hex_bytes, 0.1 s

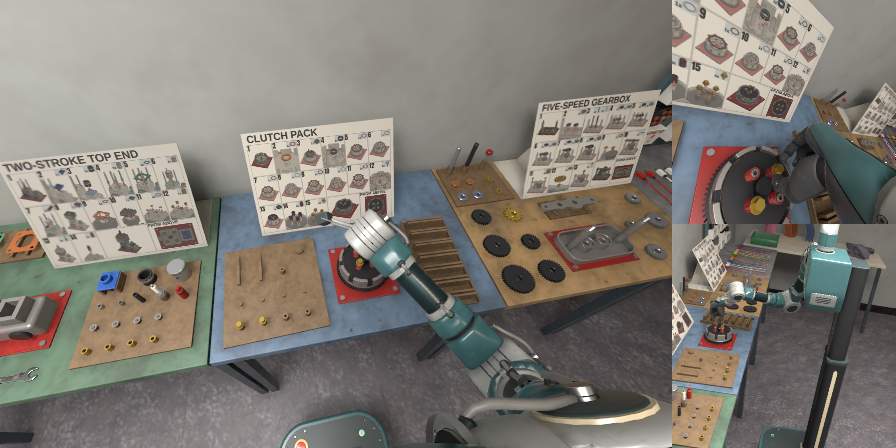R 89 624 402, 0 100 1, 39 -1 92, 9, tips 15 30 124, 15 65 125, 7 43 74, -10 40 66, -21 39 59. Base. Head -11 53. Camera 1527, 0 80 60, 100 0 0

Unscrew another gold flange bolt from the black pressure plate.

7FB8007FF800800800E7C800800800800800800800800800800800800800800800800800800800800
